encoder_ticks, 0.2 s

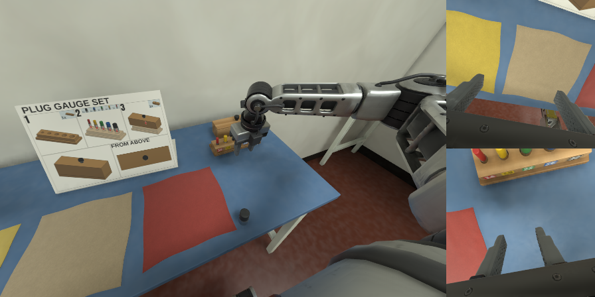R joints 89 55 -95 110 -101 78 52, 454 -229 975, 18 1 -98, 7 -100 0, 46. L joints -25 114 25 102 111 -84 21, 396 404 1089, 0 0 -100, 0 -100 0, 110. Torso joints 459. Base. Head -20 43. Camera 118 -28 1337, 69 -25 -68, -34 -94 0
3062,2674,965,3300,902,2940,2644,46,1761,3348,2335,3207,3311,1096,2289,110,459,0,0,2048,1820,2536

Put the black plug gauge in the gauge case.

3058,2677,966,3387,904,2968,2719,49,1761,3347,2334,3207,3310,1097,2289,110,459,0,0,2048,1822,2535
